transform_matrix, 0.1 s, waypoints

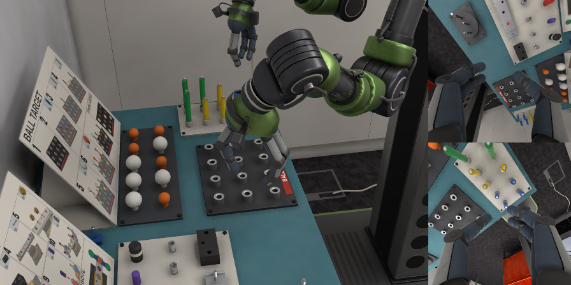R 420 -45 197, 0 0 -100, -58 -81 0, 27, tips 0 -23 145, 12 21 147, -12 21 147. L 489 502 257, 0 0 -100, 84 -54 0, 48, tips 0 33 146, 12 -32 147, -12 -32 147. Base. Camera 616 1215 843, -7 -81 -59, -99 12 -4
right matrix: 0.811 -0.585 0.001 0.420 -0.585 -0.811 -0.001 -0.045 0.001 0.000 -1.000 0.197; gripper: 0.027; thumb: 0.000 -0.023 0.145; index: 0.012 0.021 0.147; middle: -0.012 0.021 0.147
left matrix: 0.537 0.843 0.000 0.489 0.843 -0.537 0.002 0.502 0.002 -0.001 -1.000 0.257; gripper: 0.048; thumb: 0.000 0.033 0.146; index: 0.012 -0.032 0.147; middle: -0.012 -0.032 0.147
base: 0.000 0.000 0.000

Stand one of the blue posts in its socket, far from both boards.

right matrix: 0.816 -0.578 0.000 0.420 -0.578 -0.816 0.001 -0.045 0.000 -0.001 -1.000 0.171; thumb: 0.000 -0.022 0.145; index: 0.012 0.022 0.147; middle: -0.012 0.022 0.147
left matrix: 0.539 0.842 0.000 0.489 0.842 -0.539 0.005 0.502 0.004 -0.003 -1.000 0.231
